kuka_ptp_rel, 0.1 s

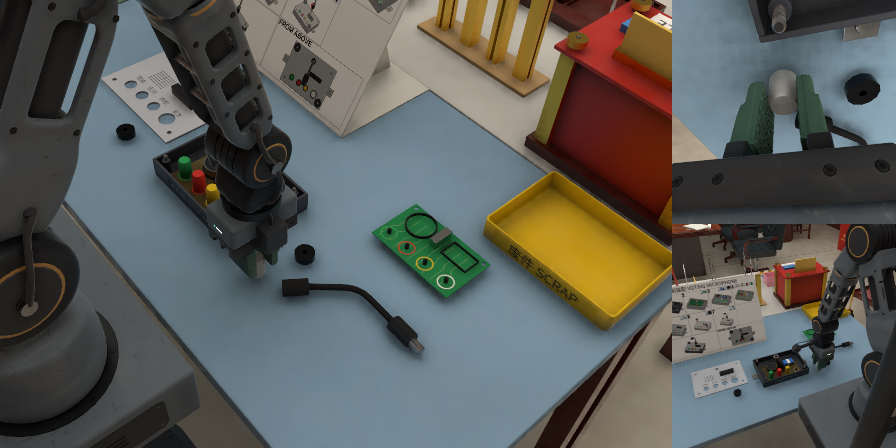R joints -4 24 141 0 16 -86, 344 21 39, 0 0 -100, 100 1 0, 22. Torso joints 505. Base. Camera 10 -482 787, 45 48 -75, 76 -65 4

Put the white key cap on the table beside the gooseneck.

PTP_REL {A1 0.00, A2 0.64, A3 -0.19, A4 -0.01, A5 -0.42, A6 0.01}
GRIP(0.2)
